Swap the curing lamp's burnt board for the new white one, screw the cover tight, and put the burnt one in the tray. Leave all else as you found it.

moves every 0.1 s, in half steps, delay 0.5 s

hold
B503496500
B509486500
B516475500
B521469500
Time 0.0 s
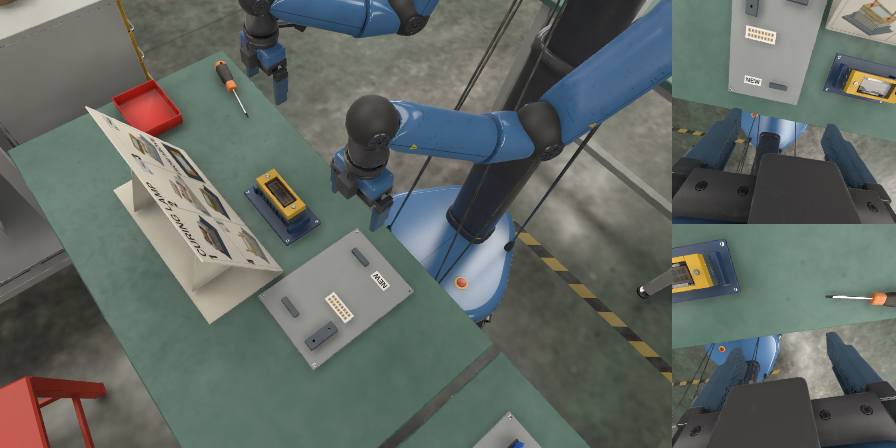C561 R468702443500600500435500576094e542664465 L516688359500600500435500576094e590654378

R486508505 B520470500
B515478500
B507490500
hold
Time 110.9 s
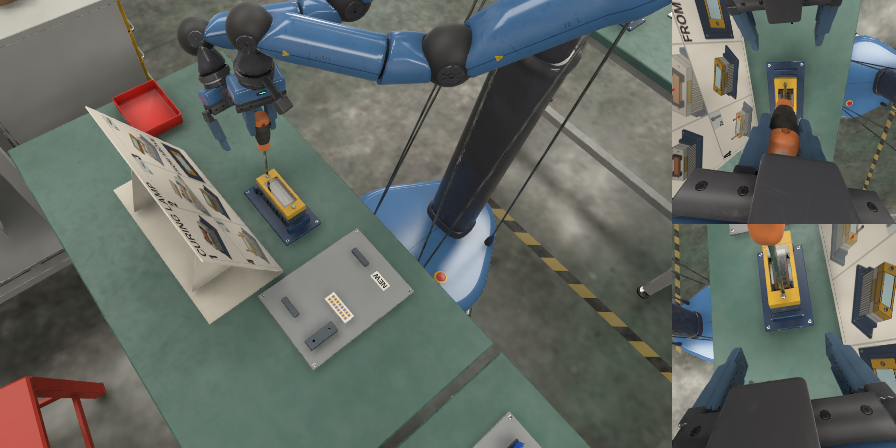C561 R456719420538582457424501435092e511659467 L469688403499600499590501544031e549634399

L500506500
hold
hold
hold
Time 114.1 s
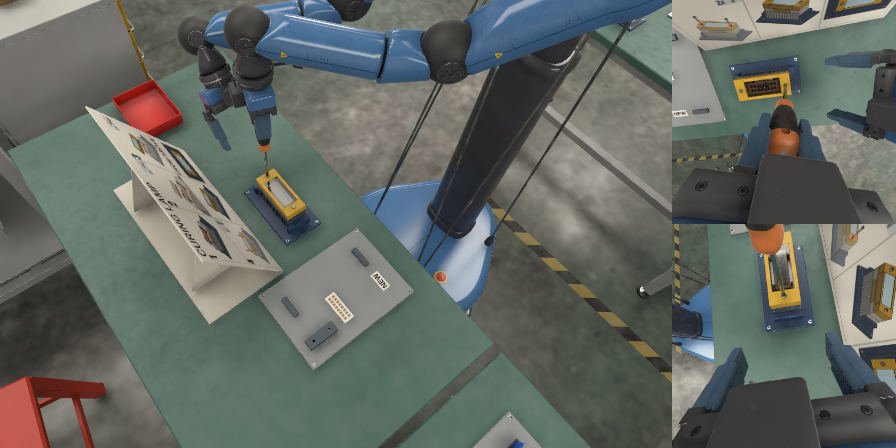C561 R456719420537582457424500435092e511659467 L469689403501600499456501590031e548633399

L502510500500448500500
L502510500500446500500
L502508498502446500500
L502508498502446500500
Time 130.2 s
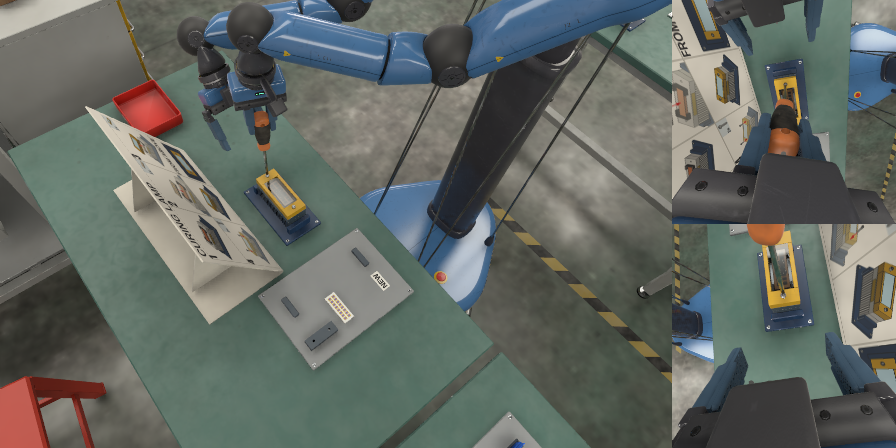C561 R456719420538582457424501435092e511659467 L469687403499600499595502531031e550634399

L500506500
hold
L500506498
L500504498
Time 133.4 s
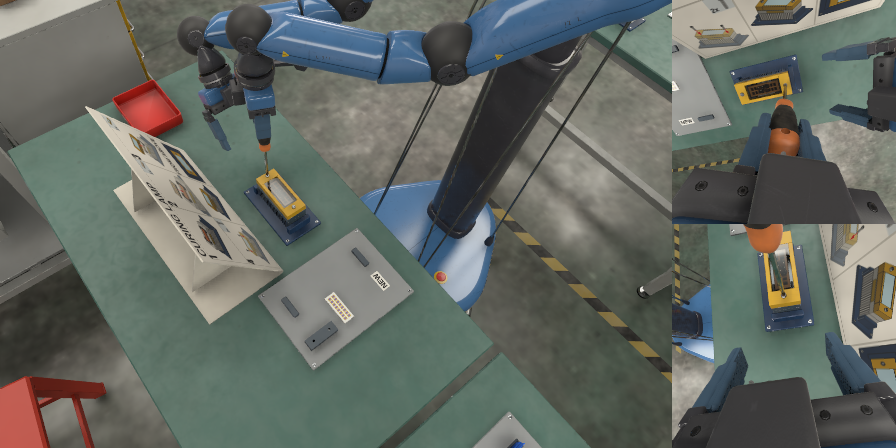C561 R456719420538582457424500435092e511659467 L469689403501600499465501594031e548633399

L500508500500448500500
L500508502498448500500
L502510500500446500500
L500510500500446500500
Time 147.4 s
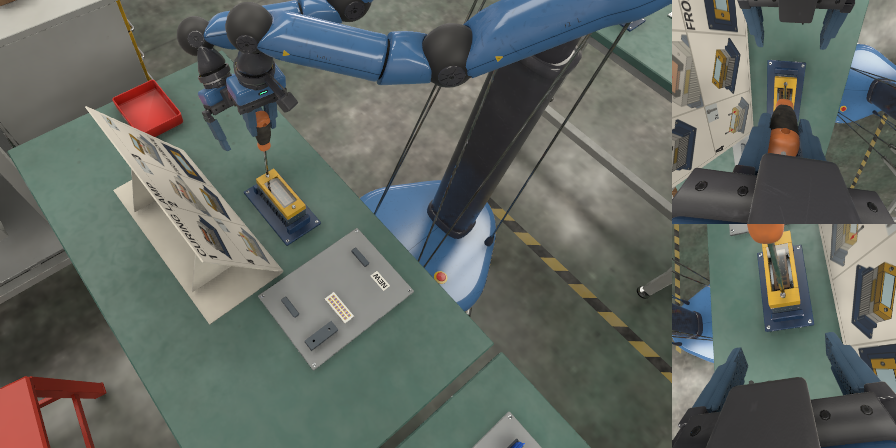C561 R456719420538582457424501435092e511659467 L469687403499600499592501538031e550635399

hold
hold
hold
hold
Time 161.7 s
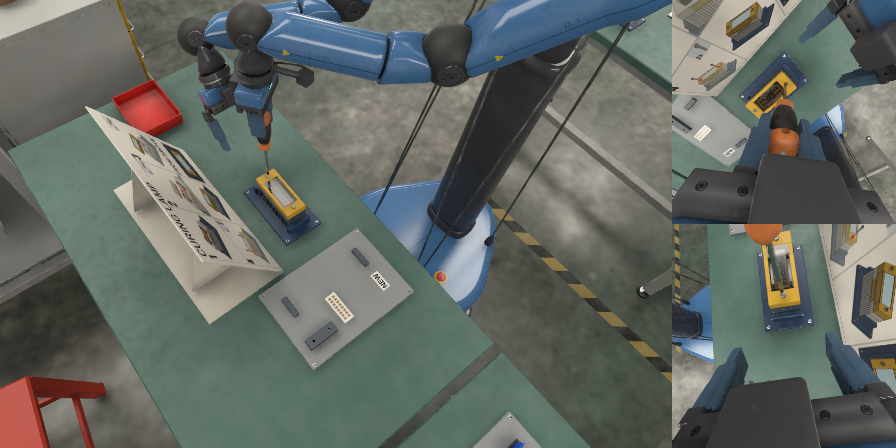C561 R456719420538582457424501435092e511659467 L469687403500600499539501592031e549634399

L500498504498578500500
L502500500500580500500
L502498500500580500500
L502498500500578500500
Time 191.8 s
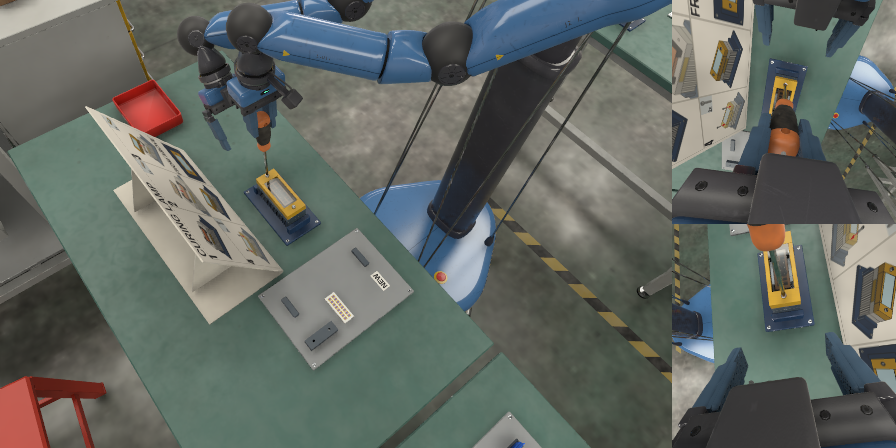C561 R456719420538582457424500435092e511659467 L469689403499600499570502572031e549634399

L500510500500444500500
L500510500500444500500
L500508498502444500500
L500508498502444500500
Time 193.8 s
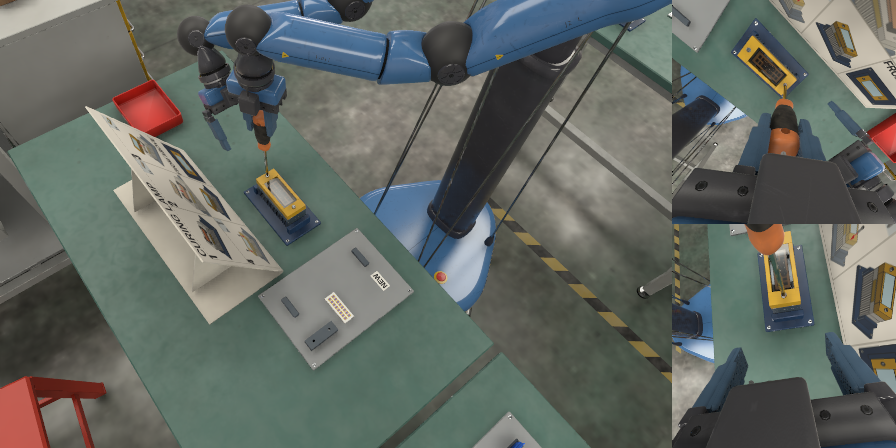C561 R456719420538582457424500435092e511659467 L469689403500600500402500521031e549633399

L502508498502444500500
L502504498502458500500
L502498500500484500500
L502496500500502500500
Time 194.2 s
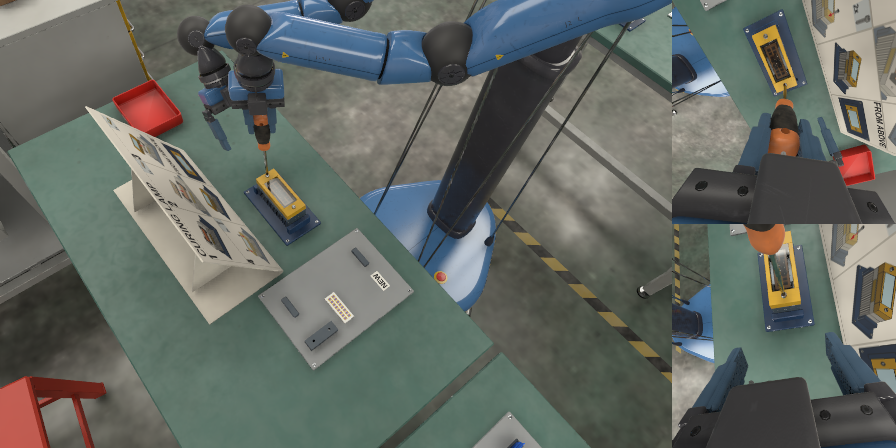C561 R456719420538582457424500435092e511659467 L469689403500600500402500479031e549633399

L502496500500508500500
L502496500500508500500
hold
L500494500
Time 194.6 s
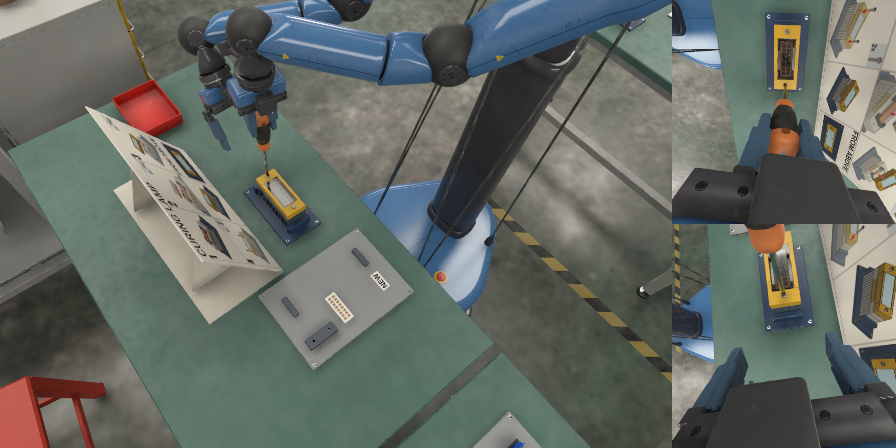C561 R456719420538582457424500435092e511659467 L469689403500600501415501448031e549634399

L500494500
hold
L500498500
hold
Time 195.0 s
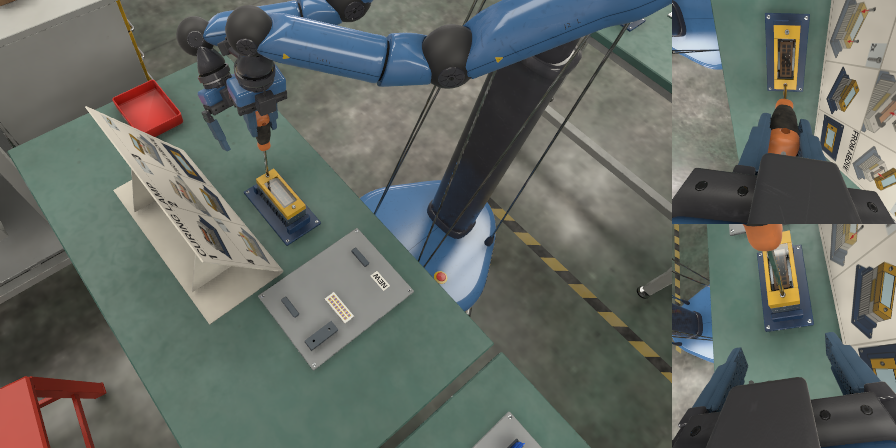C561 R456719420538582457424501435092e511659467 L470688403500600501412501452031e549634399

hold
L502494500500508500500
L502488502498516500500
L502488500498522500500
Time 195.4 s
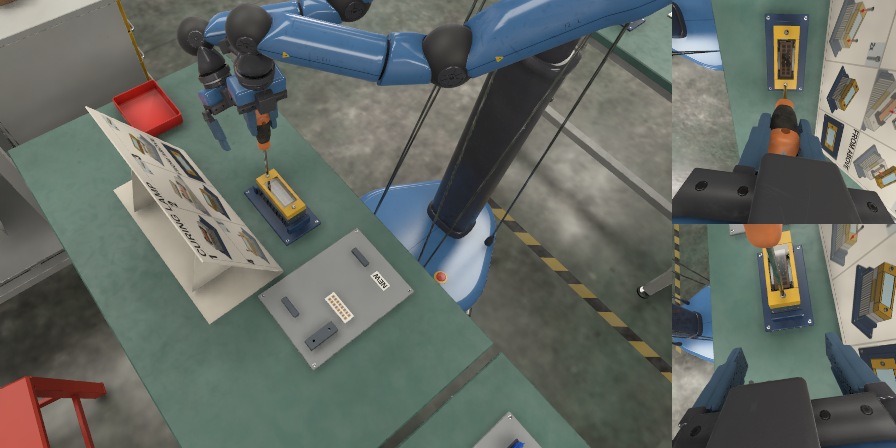C561 R456719420538582457424501435092e511659467 L469687403500600501412501452031e549634399

L506488494500528500500
L508490492500532500500
L508494492500534500500
L508496492500536500500
L507498490500536500500
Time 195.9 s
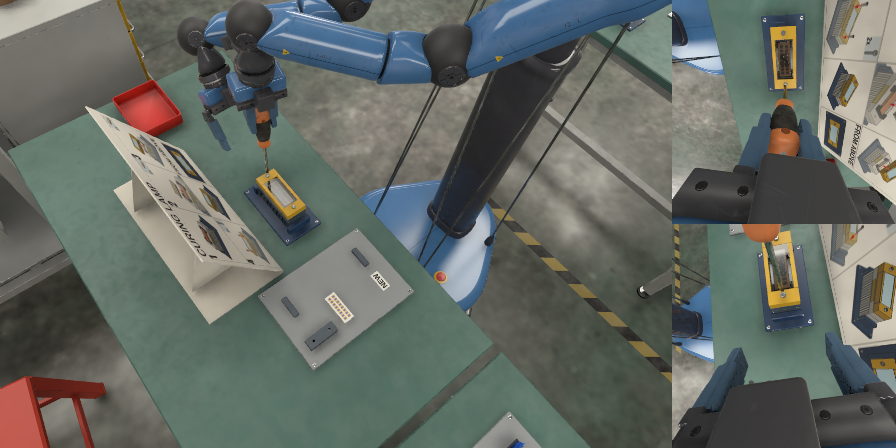C561 R456719420538582457424501435092e511659467 L470686403500600500408500462031e549634399

L507498490500536500500
L509498489500536500500
L509500489500536500500
L509500489500536500500
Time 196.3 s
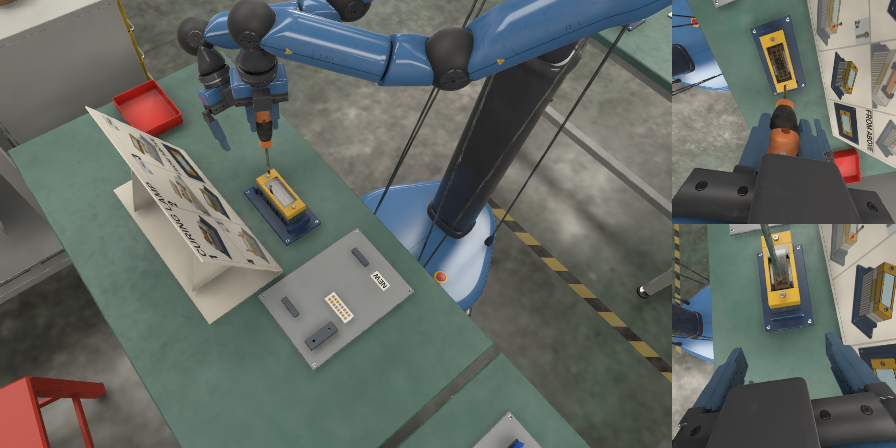C561 R456719420538582457424501435092e511659467 L471684401500600500401500487031e550636398

L507498490500536498500
L509496489500536500500
L507498490500536500500
L507500490500536500500
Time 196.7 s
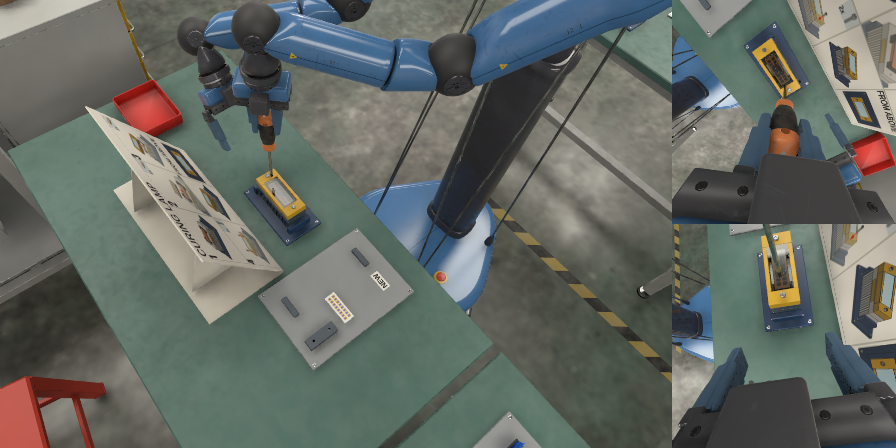C561 R456719420538582457424501435092e511659467 L473684398500600500401500515031e552638397

L507498490500536500500
L509500489500536500500
L509498489500536500500
L509498489500536500500
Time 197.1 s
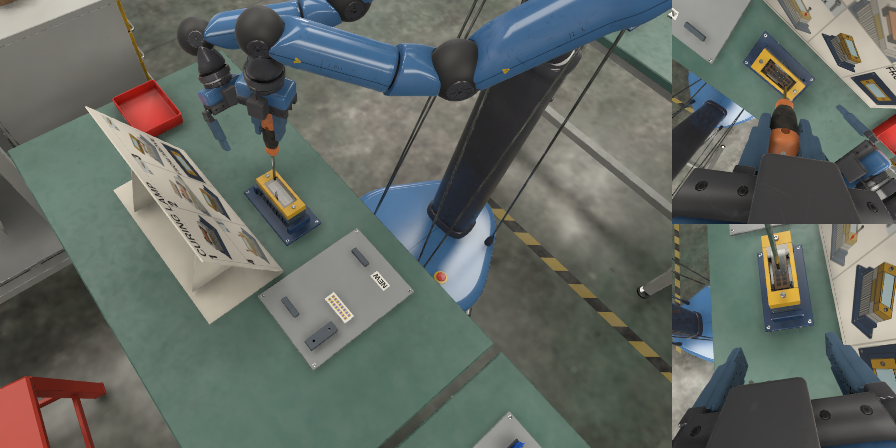C561 R456719420538582457424501435092e511659467 L475684396500600500409500542031e553639396

L510500493498536500500
L510500491498536500500
L509498489500536500500
L509498489500536500500
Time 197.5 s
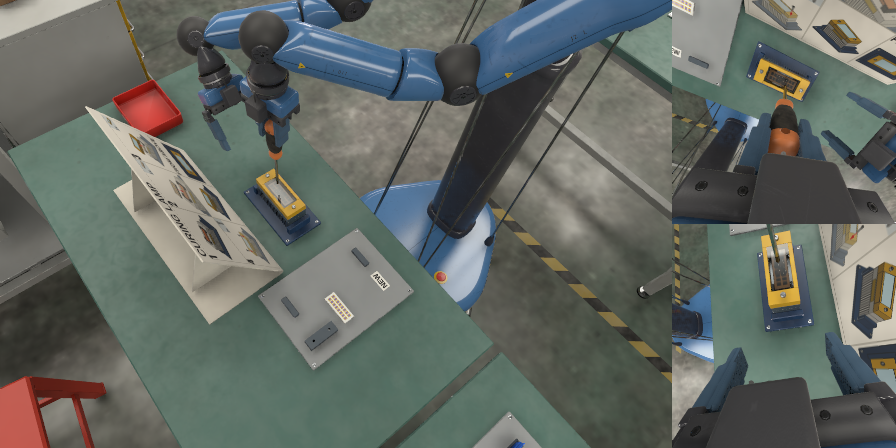C561 R456719420538582457424501435092e511659467 L476684394500600500425500566031e555641395

L509498489500536500500
L509500489500536500500
L511500489500536500500
L509498489500536500500
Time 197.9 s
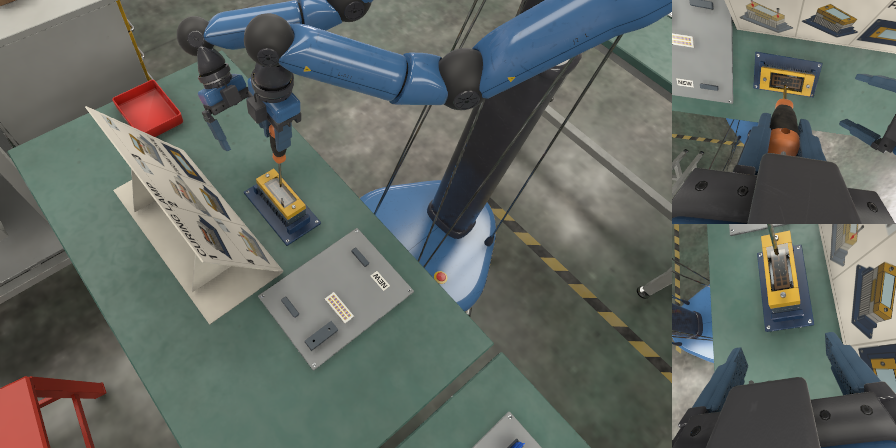C561 R456719420538582457424501435092e511659467 L478684392500600500446500584031e557642394

L507498490500536500500
L505498490500536498500
L509498489500536500500
L509498489500536500500
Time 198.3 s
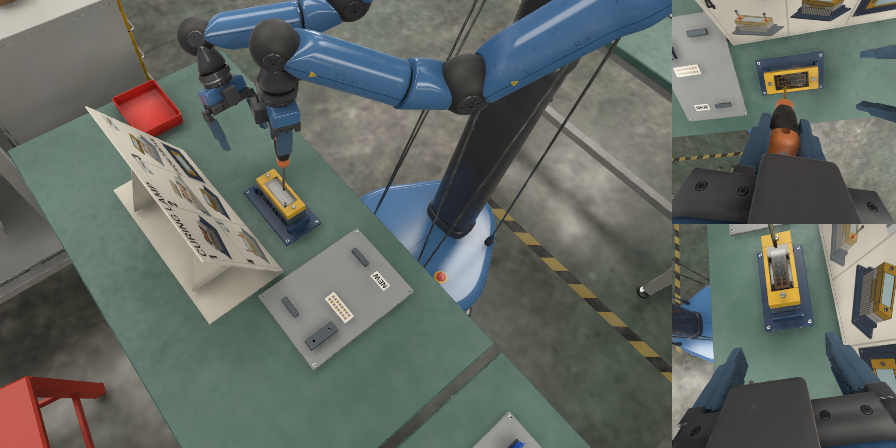C561 R456719420538582457424501435092e511659467 L480684389500600500471500596031e558644393

L511500489500536500500
L509498487500536500500
L507500490500536500500
L508502492500536500500
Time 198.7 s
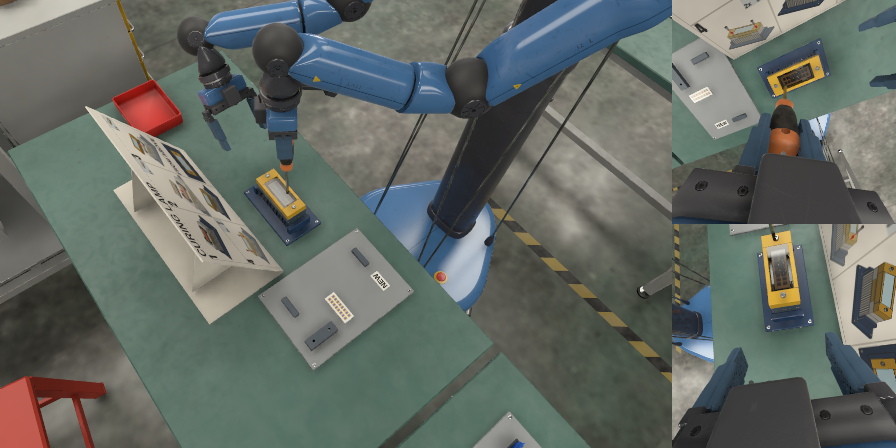C561 R456719420538582457424501435092e511659467 L482684387500600500499500600031e559645392

L508504494500536500500
L506504496500534500500
L504504498500534500500
L502504498500532500500
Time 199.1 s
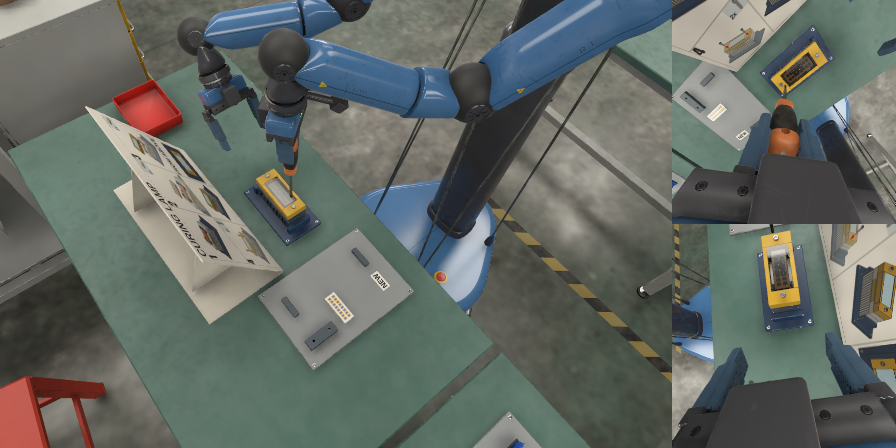C561 R456719420538582457424501435092e511659467 L484684384500600500527500596031e561646391

L500504498500524500500
L500504500500516500500
L500502500500510500500
hold
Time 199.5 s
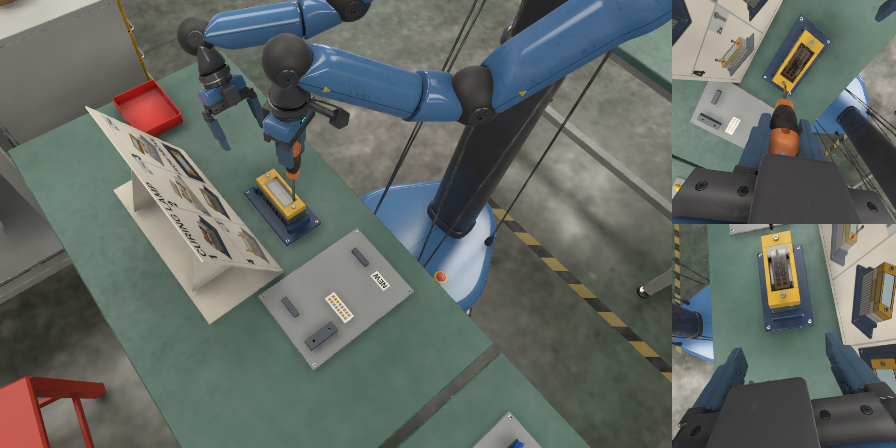C561 R456719420538582457424501435092e511659467 L485685383500600500552500585031e562647390

hold
L498504498
L496508496
L498506498
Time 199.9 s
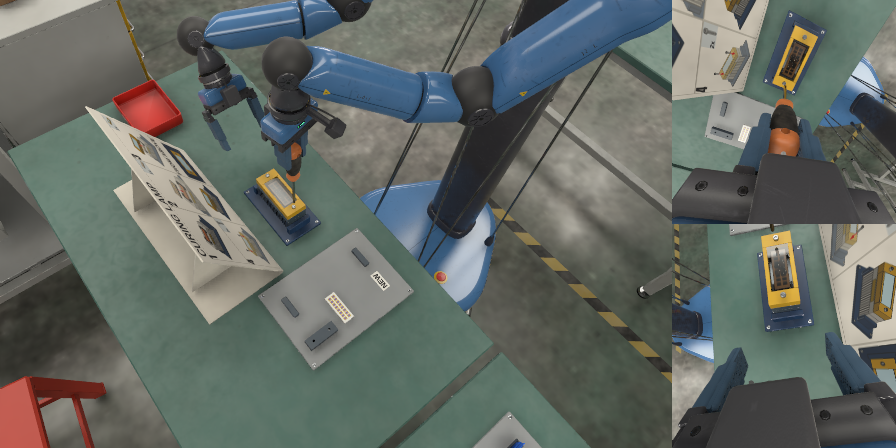C561 R456719420538582457424501435092e511659467 L485686383500600500564500577031e562647390

hold
hold
hold
hold
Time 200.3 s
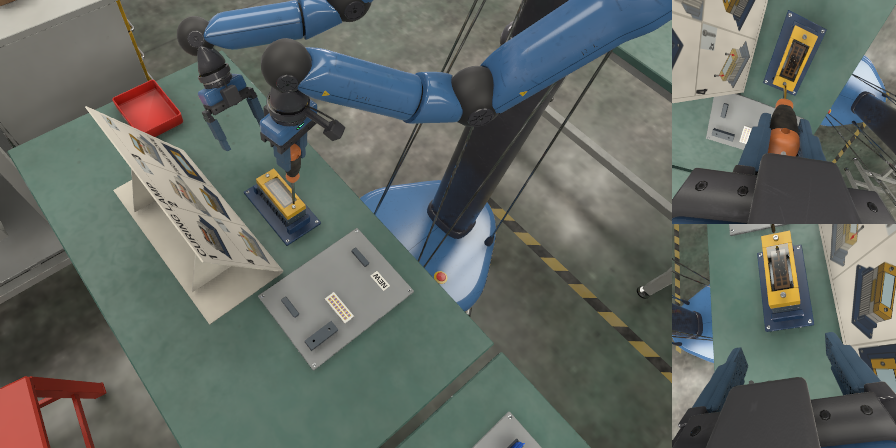C561 R456719420538582457424500435092e511659467 L484687383500600500564500577031e562647390

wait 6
L500498500
L500496500
hold
hold
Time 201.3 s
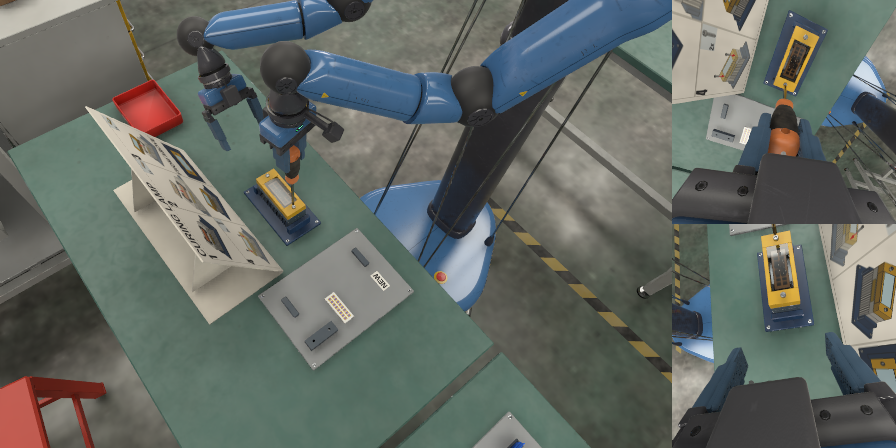C561 R456719420538582457424501435092e511659467 L484687383500600500564500577031e562647390

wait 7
L502500500
L502502500
L500502500
L500502500
L500502500
L500504500
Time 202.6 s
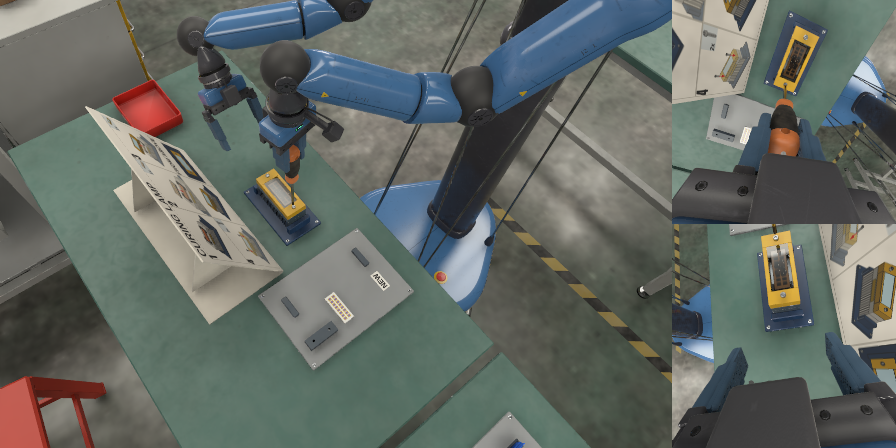C561 R456719420538582457424501435092e511659467 L484687383500600500564500577031e562647390

L502504500
L502502500
L500502500
L500502500
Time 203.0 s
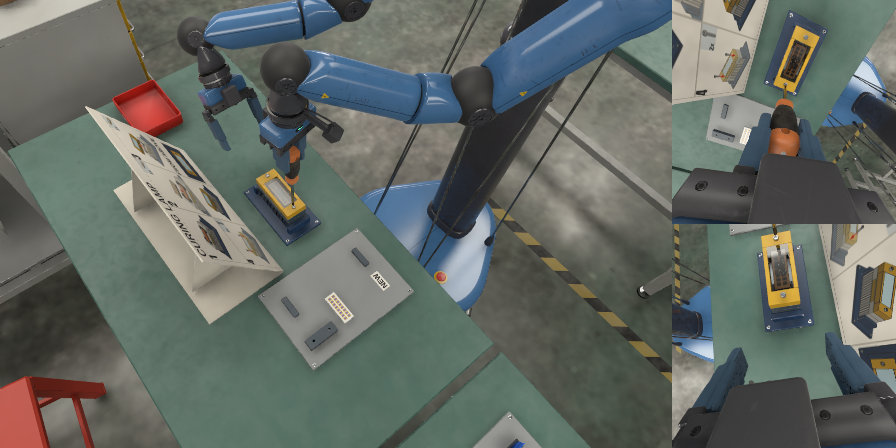C561 R456719420538582457424501435092e511659467 L484688383500600500564500577031e562647390

L500502500
L500502500
L500502502
hold
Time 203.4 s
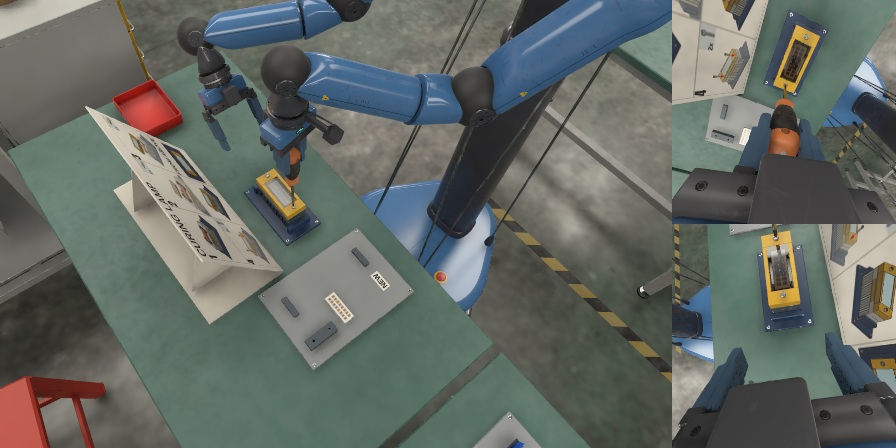C561 R456719420538582457424501435092e511659467 L484689382500600500564500577031e562647390

L500502500
hold
L500500500500500500500
hold
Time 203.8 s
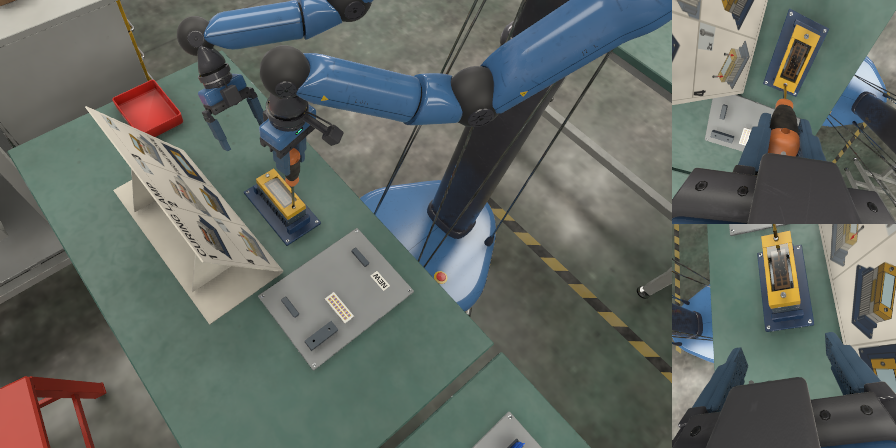C561 R456719420538582457424500435092e511659467 L484689383500600500564500577031e562647390

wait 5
L500502500
hold
L500504500
hold
hold
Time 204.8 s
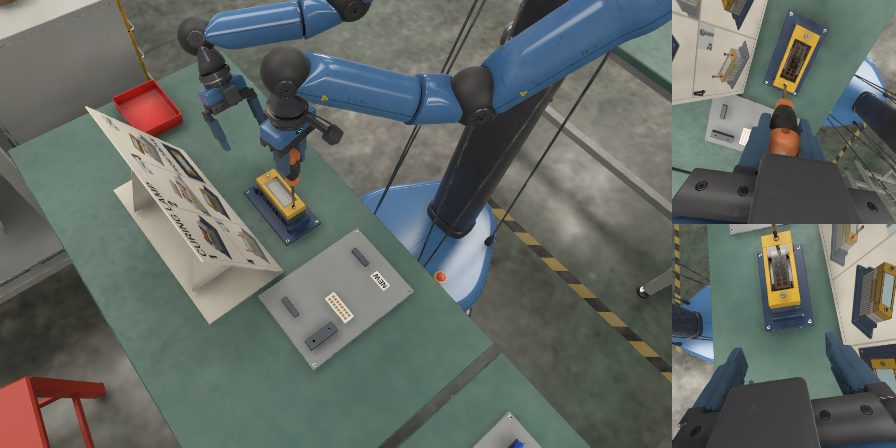C561 R456719420538582457424500435092e511659467 L484689383501600500564500577031e562647390

L502504498
hold
L500502500
hold
L500504500
hold
L500504500
hold
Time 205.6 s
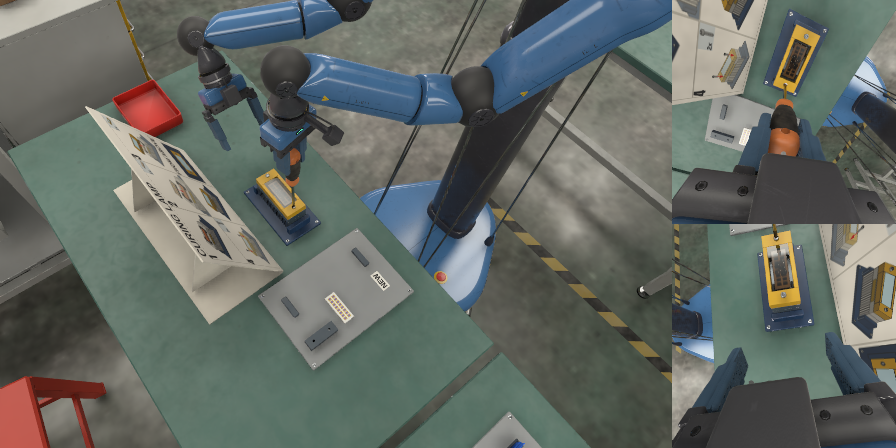C561 R456719420538582457424500435092e511659467 L484689382500600500564500577031e562647390

L498502502
hold
L500504500
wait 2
L500502500
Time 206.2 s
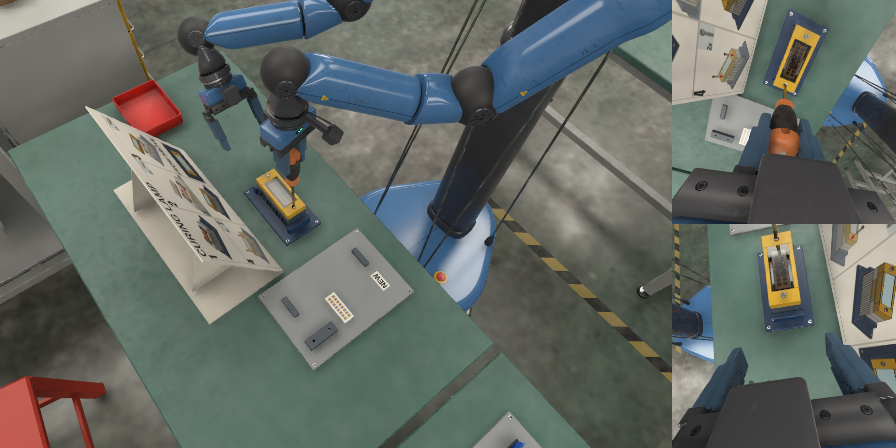C561 R456719420538582457424500435092e511659467 L484689383501600500564500577031e562647390

hold
L500504498
hold
hold
L500502500
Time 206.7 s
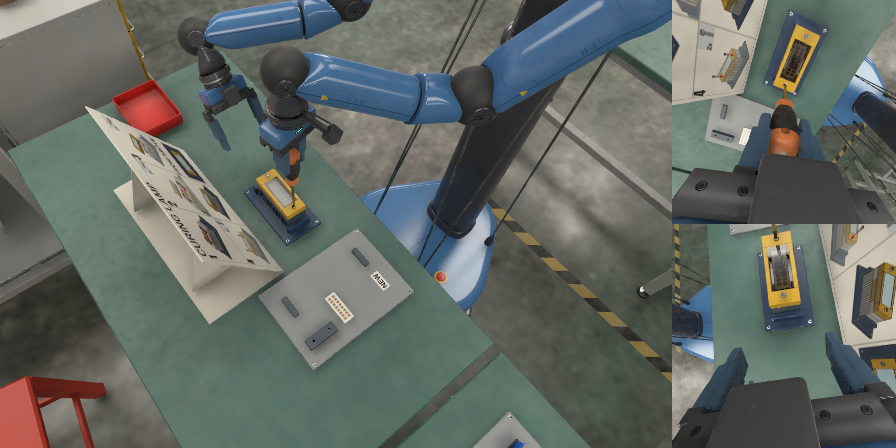C561 R456719420538582457424500435092e511659467 L484689383501600500564500577031e562647390

hold
L500504500
hold
L502502500
L502502502
hold
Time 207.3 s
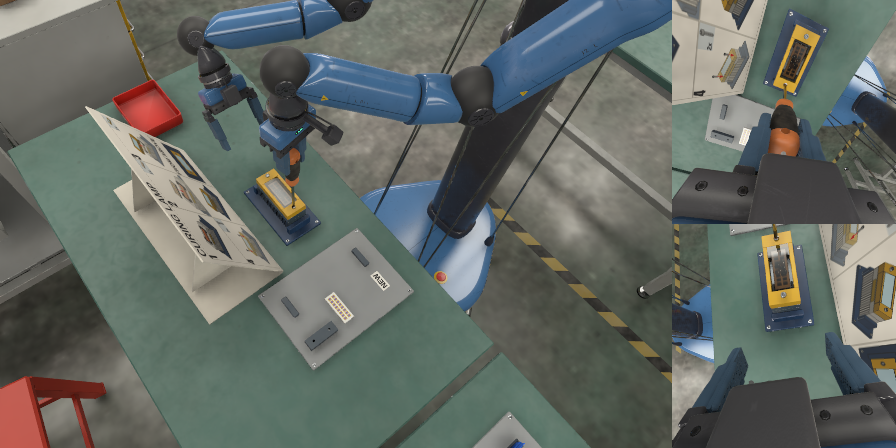C561 R456719420538582457424500435092e511659467 L484689383501600500564500577031e562647390

L500504500
hold
hold
L500502500
hold
